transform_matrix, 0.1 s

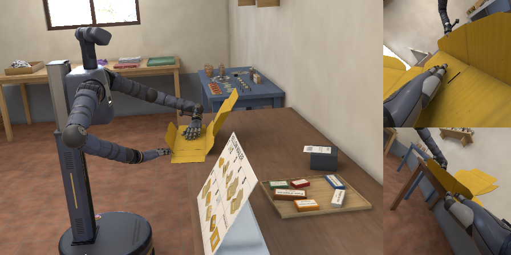R 337 -203 744, 32 32 -89, 64 62 45, 40, tips 59 94 70, 27 144 97, 4 154 101, -17 145 98, -40 123 85. L 541 128 738, -7 -30 -95, 25 92 -31, 30, tips 56 -104 74, 27 -143 97, 4 -154 101, -18 -144 98, -40 -123 85. Base. Camera 457 -2010 1517, 4 95 -31, 100 -6 -6
right matrix: -0.698 0.640 0.320 0.337 0.716 0.622 0.318 -0.203 0.005 0.451 -0.892 0.744; gripper: 0.040; thumb: 0.059 0.094 0.070; index: 0.027 0.144 0.097; middle: 0.004 0.154 0.101; ring: -0.017 0.145 0.098; little: -0.040 0.123 0.085
left matrix: -0.965 0.253 -0.073 0.541 0.263 0.916 -0.303 0.128 -0.010 -0.311 -0.950 0.738; gripper: 0.030; thumb: 0.056 -0.104 0.074; index: 0.027 -0.143 0.097; middle: 0.004 -0.154 0.101; ring: -0.018 -0.144 0.098; little: -0.040 -0.123 0.085
base: 0.000 0.000 0.000

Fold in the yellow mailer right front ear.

right matrix: -0.723 0.622 0.302 0.356 0.691 0.645 0.326 -0.214 0.008 0.444 -0.896 0.749; gripper: 0.039; middle: 0.004 0.156 0.099; ring: -0.020 0.145 0.097
left matrix: -0.964 0.256 -0.071 0.540 0.266 0.926 -0.268 0.129 -0.003 -0.277 -0.961 0.731; gripper: 0.015; index: 0.028 -0.141 0.100; middle: 0.005 -0.144 0.111; ring: -0.018 -0.142 0.100; little: -0.040 -0.124 0.085
